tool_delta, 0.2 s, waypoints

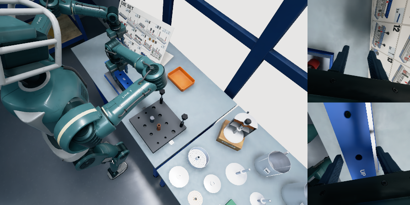R -186 827 628, 0 100 0, 80 0 60, 69. L -218 840 884, 0 100 0, 80 0 60, 40. Base. Camera 1808, 0 88 48, 100 -1 0

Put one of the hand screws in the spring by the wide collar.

R500500497 L500500500 B500500500
